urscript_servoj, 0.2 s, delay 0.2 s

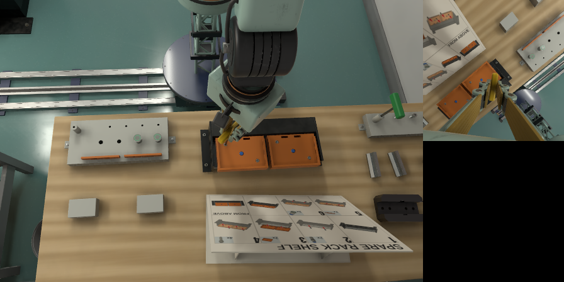R joints 0 41 115 0 25 -131, 723 -2 194, 0 0 -100, -75 -66 0, 17. Torso joints 310. Base. Camera 977 -108 871, -32 8 -94, 7 100 6
servoj([0.0015, 0.7092, 2.0041, -0.0073, 0.4287, -2.2908])
rq_move(231)
set_torso([0.310])
set_base([0.000, 0.000, 0.0000])

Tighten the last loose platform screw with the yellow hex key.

servoj([0.0041, 0.7052, 2.0153, 0.0067, 0.4141, -1.6439])
rq_move(255)
set_base([0.000, 0.000, 0.0001])
